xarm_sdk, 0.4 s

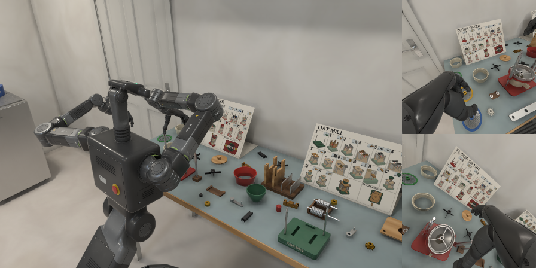R 379 125 266, -2 -1 -100, 100 -2 -2, 96, tips 15 -21 118, 21 115 119, 4 115 120, -12 116 117, -29 113 96. L 296 442 212, 0 -47 -88, -100 0 0, 21, tips 15 -22 124, 16 -73 125, 6 -43 75, -10 -40 66, -22 -39 60. Base. Camera -560 -1045 991, 61 64 -46, 70 -71 -6
right.set_servo_cartesian([379.3, 124.7, 265.8, -179.0, 0.4, 88.8])
right.set_gripper_position(850)
right.move_thumb(15.3, -21.3, 117.5)
right.move_index(21.0, 114.5, 118.6)
right.move_middle(4.3, 115.4, 120.4)
right.move_ring(-12.3, 116.1, 116.6)
right.move_little(-28.5, 112.7, 96.3)
left.set_servo_cartesian([295.7, 442.1, 212.3, 179.9, -28.1, -90.2])
left.set_gripper_position(188)
left.move_thumb(15.3, -21.9, 124.0)
left.move_index(15.6, -72.7, 124.9)
left.move_middle(6.3, -43.5, 74.7)
left.move_ring(-10.1, -40.1, 66.2)
left.move_little(-21.6, -38.8, 59.6)
base.move(0.0, 0.0, 0.0)

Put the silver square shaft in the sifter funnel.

right.set_servo_cartesian([384.2, 48.6, 273.7, -179.4, -0.1, 91.9])
right.move_thumb(15.4, -21.5, 117.4)
right.move_middle(4.3, 114.7, 120.1)
right.move_ring(-12.2, 116.3, 116.6)
right.move_little(-28.4, 112.8, 96.2)
left.set_servo_cartesian([296.4, 441.0, 213.2, 180.0, -28.0, -90.2])
left.set_gripper_position(191)
left.move_thumb(15.2, -22.3, 124.4)
left.move_index(15.5, -72.7, 124.9)
left.move_middle(6.2, -44.2, 74.5)
left.move_ring(-10.2, -39.5, 66.2)
left.move_little(-21.4, -38.8, 59.7)
base.move(-0.2, 0.2, 0.0)
